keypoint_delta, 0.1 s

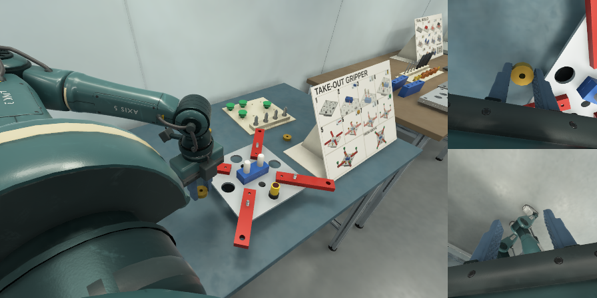R 485 357 -226, 0 100 0, -5 0 -100, 60. L -56 417 342, 0 100 0, 73 0 69, 31. Base. Head 50 40. Camera 524, 0 64 77, 100 0 0

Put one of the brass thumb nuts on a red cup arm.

R500500500 L556488491478500479522500521 B500500500
